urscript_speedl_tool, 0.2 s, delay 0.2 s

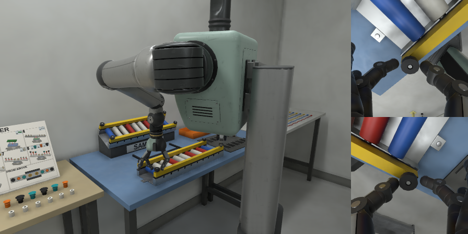R 280 492 1382, 0 100 0, 20 0 98, 30, tips 0 -25 144, 23 81 144, 0 23 146, -23 81 144. L -85 490 1039, 0 100 0, 99 0 -11, 30, tips 0 25 145, 23 -81 144, 0 -23 147, -23 -81 143. Base. Camera 579, 0 23 97, 100 0 0

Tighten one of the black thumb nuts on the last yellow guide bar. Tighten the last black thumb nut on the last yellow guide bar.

speedl(in_tool([0.001, -0.002, 0.000, 0.00, 0.00, -2.16]), a=5) # right
rq_move(183) # right
set_thumb([0.000, 0.000, 0.000]) # right
set_index([0.000, 0.033, -0.026]) # right
set_middle([0.000, 0.000, 0.000]) # right
set_ring([0.000, 0.011, -0.007]) # right
speedl(in_tool([-0.005, 0.003, -0.002, 0.01, 0.01, -2.17]), a=5) # left
rq_move(185) # left
set_thumb([0.000, 0.000, 0.000]) # left
set_index([0.000, -0.029, -0.022]) # left
set_middle([0.000, 0.000, 0.000]) # left
set_ring([0.000, -0.023, -0.016]) # left
set_base([0.000, 0.000, 0.00])
